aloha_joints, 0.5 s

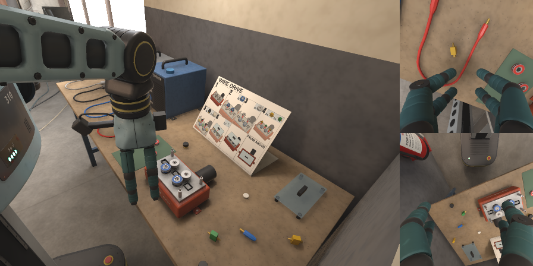R joints -19 147 40 117 -39 74 139, 379 -157 1150, 0 0 -100, 0 100 0, 112, tips 19 -66 131, 19 66 131, -19 66 131, -19 -66 131. L joints 79 104 -88 119 -92 80 -25, 331 454 951, 0 -1 -100, 75 -66 0, 32, tips 19 24 131, 19 -24 131, -19 -24 131, -19 24 131. Torso joints 728. Base. Camera 388 -466 1456, 27 76 -58, 95 -29 6
[1.371, 1.808, -1.543, 2.083, -1.607, 1.401, -0.439, 0.28, 0.019, 0.024, 0.131, 0.019, -0.024, 0.131, -0.019, -0.024, 0.131, -0.019, 0.024, 0.131, -0.333, 2.558, 0.696, 2.035, -0.685, 1.287, 2.425, 1.00, 0.019, -0.066, 0.131, 0.019, 0.066, 0.131, -0.019, 0.066, 0.131, -0.019, -0.066, 0.131, 0.728, 0.000, 0.000, 0.000]

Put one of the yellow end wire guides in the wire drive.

[1.264, 1.800, -1.676, 1.955, -1.663, 1.171, -0.477, 0.29, 0.019, 0.024, 0.131, 0.019, -0.024, 0.131, -0.019, -0.024, 0.132, -0.019, 0.024, 0.131, -0.332, 2.558, 0.696, 2.034, -0.685, 1.290, 2.425, 1.00, 0.019, -0.066, 0.131, 0.019, 0.066, 0.131, -0.019, 0.066, 0.131, -0.019, -0.066, 0.131, 0.728, 0.000, 0.000, 0.000]
